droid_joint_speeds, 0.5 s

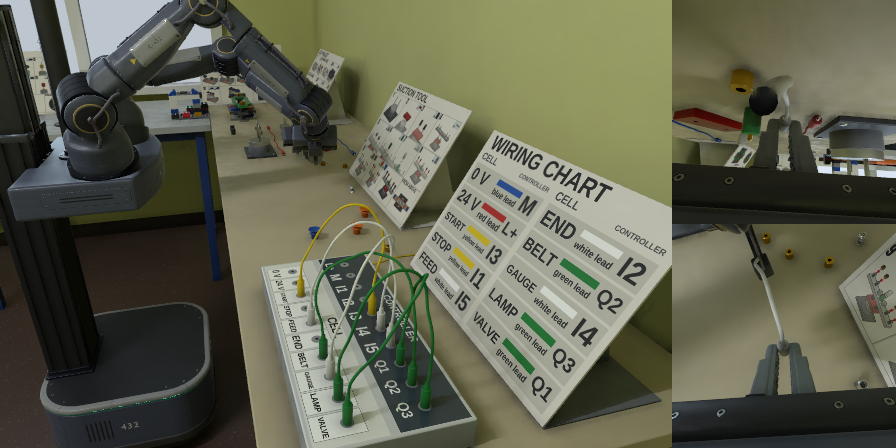R joints -13 56 -34 81 59 58 -122, 587 -124 869, 15 63 -76, 97 -23 0, 11. L joints -3 82 27 58 -90 99 -39, 591 180 811, 1 77 -64, -100 1 0, 10. Torso joints 506. Base. Camera 306 -1377 1267, 24 88 -42, 97 -26 0

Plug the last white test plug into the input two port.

[-0.23, -0.36, -0.12, 0.45, 0.14, -0.30, 0.19, 1.00, -0.03, -0.23, 0.13, 0.08, 0.16, 0.03, -0.08, 1.00, -0.002, 0.000, 0.000, 0.000]
